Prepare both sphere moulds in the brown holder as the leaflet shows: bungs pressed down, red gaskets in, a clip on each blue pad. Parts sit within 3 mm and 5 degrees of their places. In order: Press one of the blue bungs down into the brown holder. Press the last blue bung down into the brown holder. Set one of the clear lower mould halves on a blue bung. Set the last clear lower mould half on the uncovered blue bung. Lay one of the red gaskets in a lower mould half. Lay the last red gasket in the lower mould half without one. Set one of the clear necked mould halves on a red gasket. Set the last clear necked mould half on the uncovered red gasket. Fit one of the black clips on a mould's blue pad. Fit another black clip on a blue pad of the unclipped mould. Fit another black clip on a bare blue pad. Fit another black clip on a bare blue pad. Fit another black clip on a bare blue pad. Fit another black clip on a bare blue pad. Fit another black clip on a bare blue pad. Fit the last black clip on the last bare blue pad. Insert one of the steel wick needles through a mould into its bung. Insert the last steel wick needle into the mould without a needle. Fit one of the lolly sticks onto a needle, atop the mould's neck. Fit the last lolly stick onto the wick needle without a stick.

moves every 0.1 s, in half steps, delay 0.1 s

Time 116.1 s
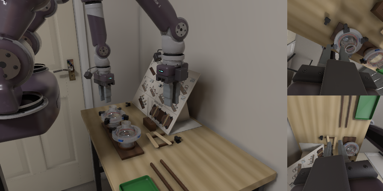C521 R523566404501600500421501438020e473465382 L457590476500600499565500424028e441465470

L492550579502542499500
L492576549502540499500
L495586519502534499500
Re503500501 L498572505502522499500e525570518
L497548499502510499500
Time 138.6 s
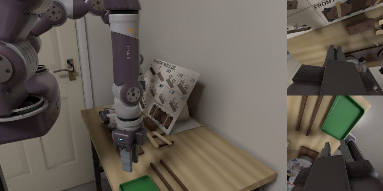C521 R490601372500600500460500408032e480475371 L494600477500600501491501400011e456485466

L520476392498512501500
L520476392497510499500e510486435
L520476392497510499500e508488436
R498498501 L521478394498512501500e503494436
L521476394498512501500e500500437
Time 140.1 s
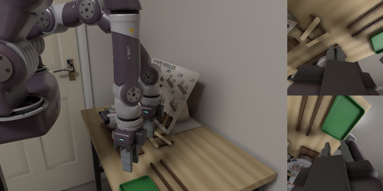C521 R490601372500600500460500408032e481475371 L506603414499600500465500406011e461493427

hold
hold
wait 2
L497498503
hold
hold
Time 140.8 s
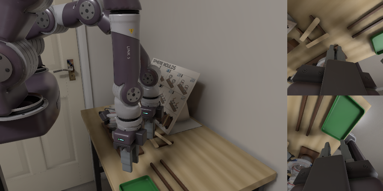C521 R490601372500600500460500408032e481475371 L506603414500600500464500407011e461494427

hold
L489498505
L479500507500498500500
L477500507
L479500507
L483500507
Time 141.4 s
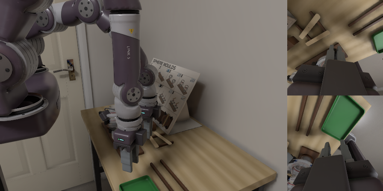C521 R490601372500600500460500408032e481475371 L503603415500600500465500406011e460492427

L487500505
L491500504
hold
hold
L496500502
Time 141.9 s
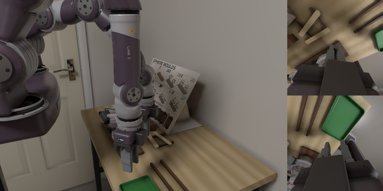C521 R490601372500600500460500408032e481475371 L502603416501600500465500406011e460491428

L498498501
L500498500
L498498501500500500517
L498498501
hold
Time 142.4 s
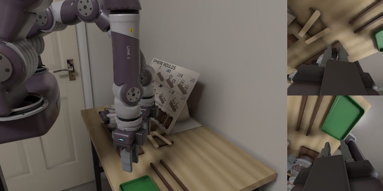C521 R490601372500600500460500408032e481475371 L502604416500600500465500406028e460492428

hold
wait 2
L500472500
L503448503500496500492
L506440526500478500500
L509446553500458500500
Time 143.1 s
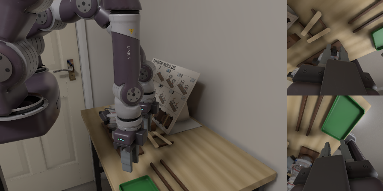C521 R490601372500600500460500408032e481475371 L502598416500600500466500406020e459488428

L512454580500446500500
L517458597500440500500
L515460604500438500500
L515462604501438502500
L514464600501440502500
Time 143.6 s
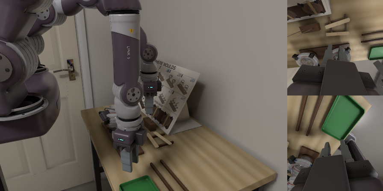C521 R490601372500600500460500408032e481475371 L507585440500600499519499402020e457479445

L514468596502444499500
L511484573502458499500
L507500547500472500500
L503504523500486500500
hold
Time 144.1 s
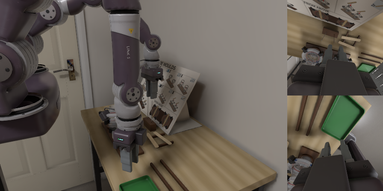C521 R490601372500600500460500408032e481475371 L510581459500600499556499417020e457479454

L496498502502500499500
hold
L498502501
L500514500
L500528500
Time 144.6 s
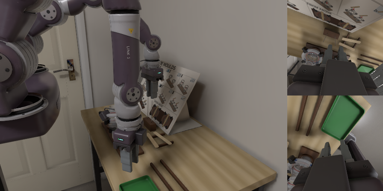C521 R490601372500600500460500408032e481475371 L510581459500600500556500417020e457479454

L500536500502500499500
L498536501
L496534502
L496526502500500500500
L498516501
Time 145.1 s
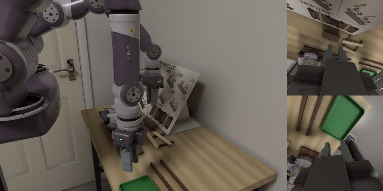C521 R490601372500600500460500408032e481475371 L511591459500600501556501417020e460486454

hold
hold
L497496499500500500480
hold
L498498501
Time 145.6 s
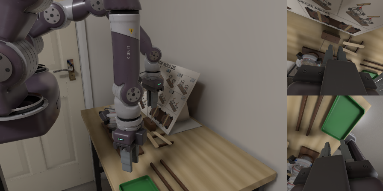C521 R490601372500600500460500408032e481475371 L511592459500600501556501417002e461487454

hold
hold
hold
L498480501
L498462501
L497450499
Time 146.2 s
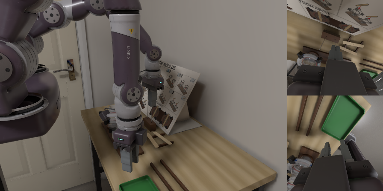C521 R490601372500600500460500408032e481475371 L511589459500600501556501417001e460484454

L491446499
L473444503500504500500
L451444507500508500500
L428444510500510500500
L411446511500510500500
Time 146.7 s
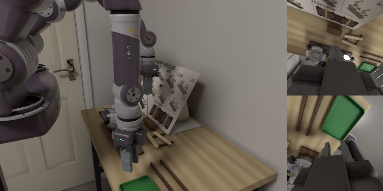C521 R490601372500600500460500408032e481475371 L504576460501600501553500415001e453474454

L402450510501510502500
L402452510499512503500
L405454512499512503500
L413460510499510503500
L434478508501508502500
